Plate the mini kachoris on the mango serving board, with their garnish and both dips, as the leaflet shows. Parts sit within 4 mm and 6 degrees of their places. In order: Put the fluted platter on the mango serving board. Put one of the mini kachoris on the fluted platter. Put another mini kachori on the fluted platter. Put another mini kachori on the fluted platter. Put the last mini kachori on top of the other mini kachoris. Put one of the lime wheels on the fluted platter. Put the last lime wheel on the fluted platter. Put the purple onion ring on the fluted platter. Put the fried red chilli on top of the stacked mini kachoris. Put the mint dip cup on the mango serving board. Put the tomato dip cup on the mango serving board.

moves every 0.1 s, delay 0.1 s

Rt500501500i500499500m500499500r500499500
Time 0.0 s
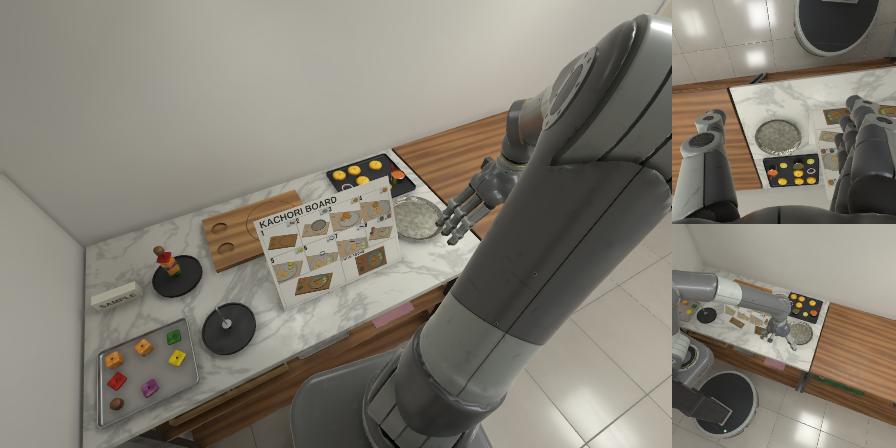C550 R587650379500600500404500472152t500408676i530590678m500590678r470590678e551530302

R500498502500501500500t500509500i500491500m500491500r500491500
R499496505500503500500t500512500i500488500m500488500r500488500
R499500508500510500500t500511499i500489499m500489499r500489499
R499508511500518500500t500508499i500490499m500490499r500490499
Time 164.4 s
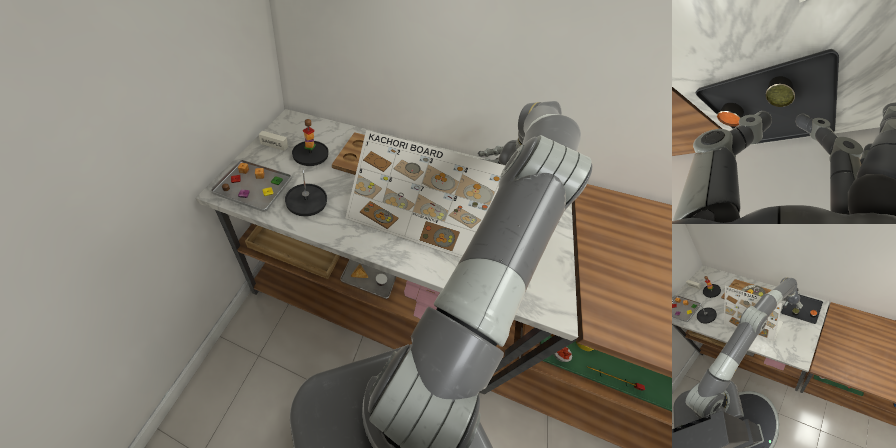C550 R644676447523594525428499569032t500471676i530624657m500526678r470625657e580584347

R522500486500503500500 B500500515
R520500486500503500500 B500500515
R518500487500503499500 B500500514
R517500489500503499500 B500500513
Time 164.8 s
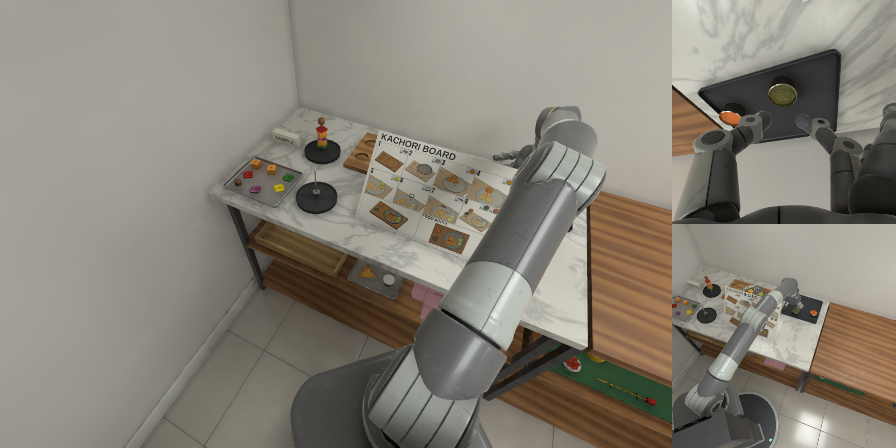C550 R653676441524594524431499573032t500471676i530624657m500526678r470625657e584585344

R517500489500503500500 B500500512
R516500489500503500500 B500500511
R514500489500502500500 B500500510
R512500490500502500500 B500500509
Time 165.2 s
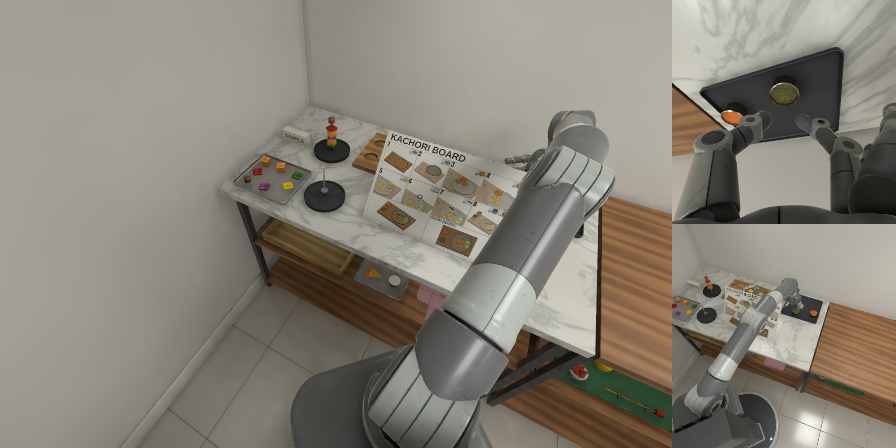C550 R661676436526594523434500576032t500471676i530624657m500526678r470625657e587586343

R511500491500502500500 B500500508
R510500492500502500500 B500500507
R509500493 B500500506
R508500494499501500500 B500500505
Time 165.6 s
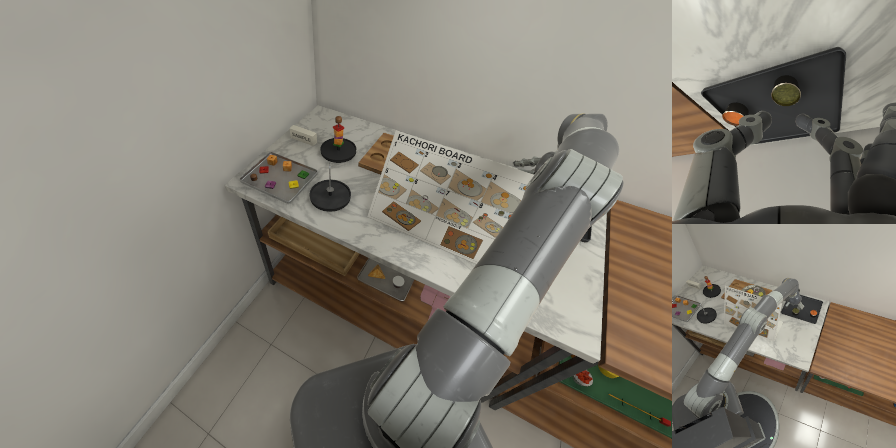C550 R665676432526594522437500577032t500471676i530624657m500526678r470625657e589586341

R507500494 B500500503
R506499495500501500500 B500500502
R505499496
R524499480500504500500
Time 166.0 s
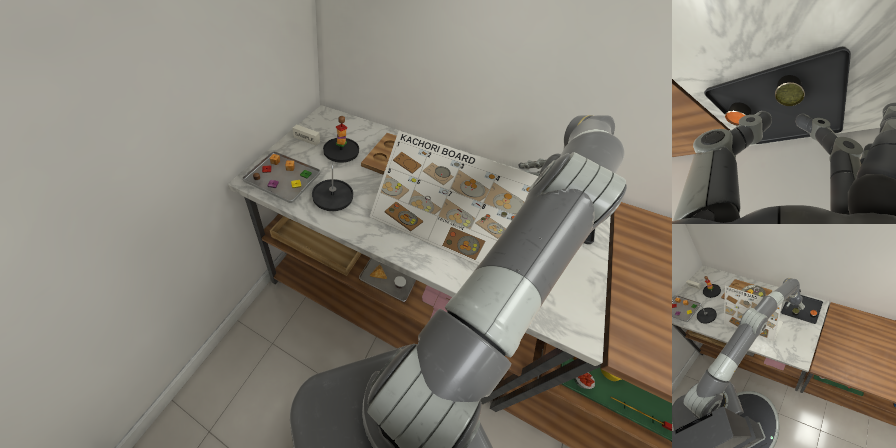C550 R668676429527594521438500578032t500471676i530624657m500526678r470625657e590587340

R528500475500505500500 B501500500
R517500483 B502500500
R503500495500501500500 B504500500
R499499496 B505500500
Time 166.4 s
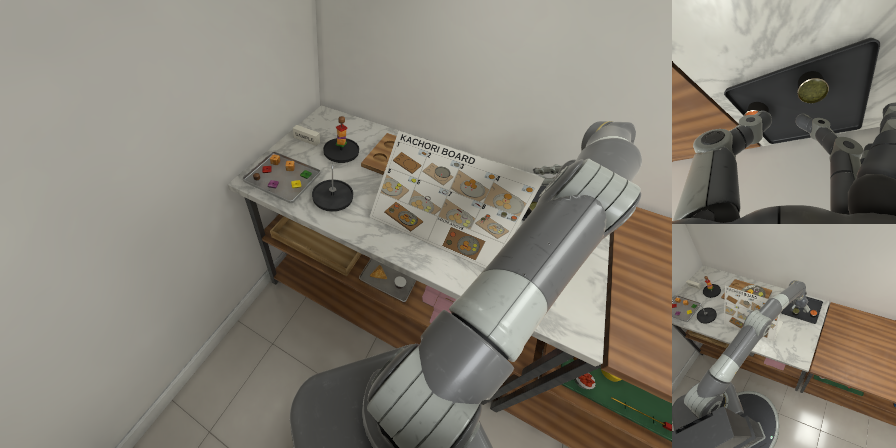C550 R676676422527594520441500581032t500471676i530624657m500527678r470625657e593587337

R501500494 B506500500
R503500492 B508500499
R502500492 B509500499
R502500492 B510500500
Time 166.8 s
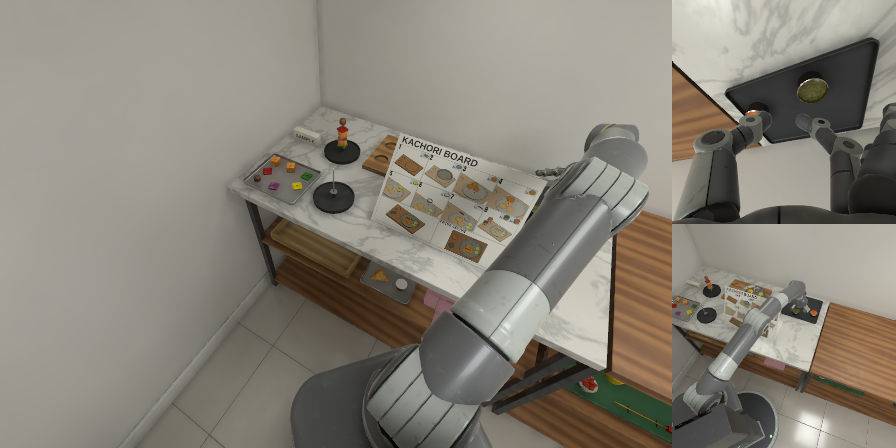C550 R677676419528594520442500581032t500471676i530624657m500527678r470625657e594585335

R503499490 B511500500
R503499488 B512500500
R503500488 B512500500
R504500487 B513500500
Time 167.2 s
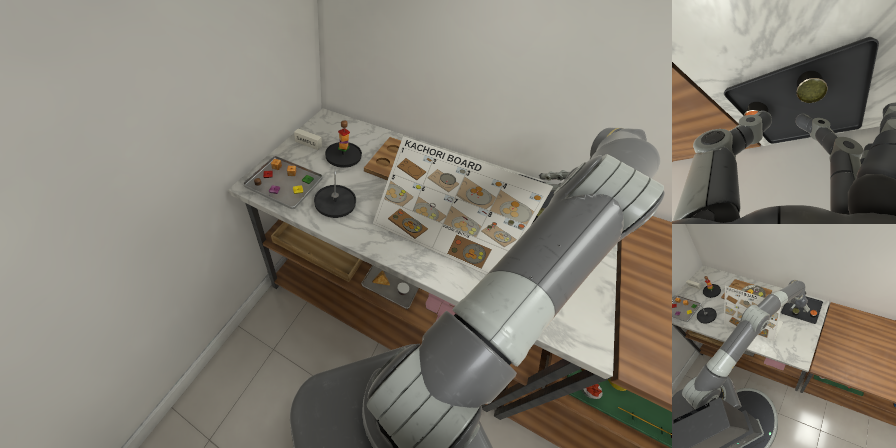C550 R679676415528594520442500581032t500471676i530624657m500527678r470625657e595582332

R504500486 B514500500
R504500486 B515500500
R504500486 B516500500
R504499485 B516500500
